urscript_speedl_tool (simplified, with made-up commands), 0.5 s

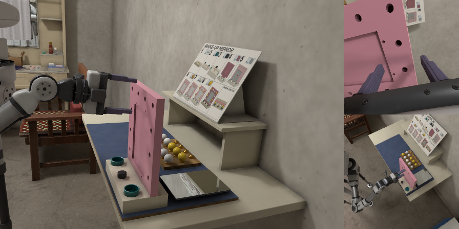R -106 193 806, 91 12 40, 11 -99 5, 79. Base. Camera 501, 2 28 96, 100 -7 0

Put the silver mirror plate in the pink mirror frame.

speedl(in_tool([-0.052, 0.101, -0.041, 0.82, 0.00, 0.03]), a=5)
rq_move(177)
set_base([0.000, 0.000, 0.000])
